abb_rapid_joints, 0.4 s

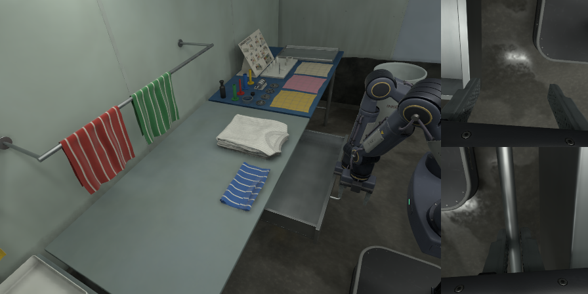R joints -16 71 -19 107 -36 4 -46, 410 -141 743, 4 0 -100, 100 1 4, 14. L joints -23 42 -4 122 -37 28 -36, 361 90 911, 1 0 -100, -100 0 -1, 80. Torso joints 593. Base. Camera 388 917 1772, 44 -65 -61, -87 -49 -11
T_ROB_R: MoveAbsJ [-15.8,71.0,-18.8,107.2,-35.9,4.4,-45.6], vmax, fine, tool0;
T_ROB_R: g_MoveTo 13.8;
T_ROB_L: MoveAbsJ [-22.8,41.7,-4.4,121.7,-37.0,28.0,-36.3], vmax, fine, tool0;
T_ROB_L: g_MoveTo 79.8;
Set_torso [593.0];
Set_base [0.0,0.0,0.0];

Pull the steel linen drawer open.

T_ROB_R: MoveAbsJ [-16.1,70.9,-18.9,108.9,-35.6,3.6,-45.2], vmax, fine, tool0;
T_ROB_R: g_MoveTo 0.0;
T_ROB_L: MoveAbsJ [-22.8,41.7,-4.4,121.7,-37.0,27.9,-36.3], vmax, fine, tool0;
Set_base [-0.2,0.0,0.0];
